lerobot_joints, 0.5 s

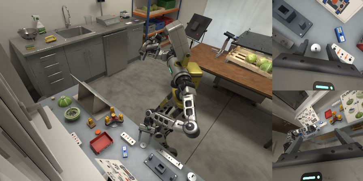R joints 80 37 -21 140 -84 88 67, 285 -50 484, 38 78 -50, 67 -60 -43, 110. L joints 21 77 -49 126 -148 92 119, 336 430 84, 21 53 -82, 93 -36 0, 62. Torso joints 393. Base. Camera 458 990 1041, -6 -76 -65, -100 5 4
{"right_j1.pos": 79.8, "right_j2.pos": 36.5, "right_j3.pos": -21.2, "right_j4.pos": 139.7, "right_j5.pos": -83.6, "right_j6.pos": 88.4, "right_j7.pos": 67.0, "right_grip.pos": 100, "left_j1.pos": 21.0, "left_j2.pos": 77.3, "left_j3.pos": -49.3, "left_j4.pos": 125.9, "left_j5.pos": -147.8, "left_j6.pos": 92.1, "left_j7.pos": 119.3, "left_grip.pos": 56, "t1.pos": 392.7, "forward.pos": 0.0, "left.pos": 0.0, "turn_left.pos": 0.0}

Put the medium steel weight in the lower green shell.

{"right_j1.pos": 79.7, "right_j2.pos": 36.5, "right_j3.pos": -21.2, "right_j4.pos": 139.7, "right_j5.pos": -83.6, "right_j6.pos": 88.4, "right_j7.pos": 67.0, "right_grip.pos": 100, "left_j1.pos": 21.1, "left_j2.pos": 73.4, "left_j3.pos": -50.0, "left_j4.pos": 124.1, "left_j5.pos": -149.3, "left_j6.pos": 95.0, "left_j7.pos": 121.5, "left_grip.pos": 56, "t1.pos": 392.8, "forward.pos": 0.2, "left.pos": 0.0, "turn_left.pos": 0.0}
